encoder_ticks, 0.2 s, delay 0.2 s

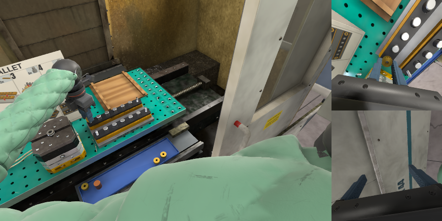R joints -28 53 -54 113 -69 -50 16, 240 -275 725, 81 8 -58, -57 -10 -81, 110. L joints 48 54 -59 96 67 -87 -27, 768 399 1021, 0 0 -100, -89 -45 0, 25. Torso joints 930. Base. Camera 135 370 1568, 64 -32 -70, -49 -87 -4
1726,2647,1431,3335,1268,1474,2232,110,2599,2666,1374,3142,2807,1054,1737,25,930,0,0,2048

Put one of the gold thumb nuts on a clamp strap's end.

1726,2647,1430,3334,1267,1474,2233,110,2643,2675,1310,3133,2833,1081,1140,0,930,0,0,2048
